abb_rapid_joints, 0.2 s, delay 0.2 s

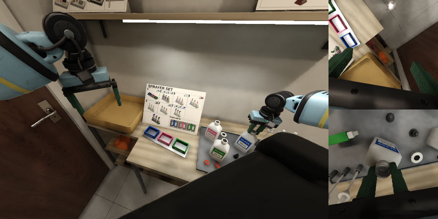R joints 81 101 -87 99 91 -73 39, 280 -623 163, 0 0 -100, 65 76 0, 26. L joints 109 16 -72 84 -84 111 -110, 467 61 405, 0 0 -100, 0 100 0, 110. Torso joints 505. Base. Camera 110 -32 639, 71 -29 -65, -37 -93 0
T_ROB_R: MoveAbsJ [81.0,100.7,-87.0,99.1,90.9,-73.1,38.7], vmax, fine, tool0;
T_ROB_R: g_MoveTo 25.9;
T_ROB_L: MoveAbsJ [108.5,16.5,-71.9,83.8,-84.4,110.7,-110.4], vmax, fine, tool0;
T_ROB_L: g_MoveTo 110.0;
Set_torso [504.5];
Set_base [0.0,0.0,0.0];

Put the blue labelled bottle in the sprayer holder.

T_ROB_R: MoveAbsJ [82.9,102.2,-80.9,101.1,92.0,-81.0,38.8], vmax, fine, tool0;
T_ROB_R: g_MoveTo 0.3;
Set_base [-0.1,-0.1,0.0];
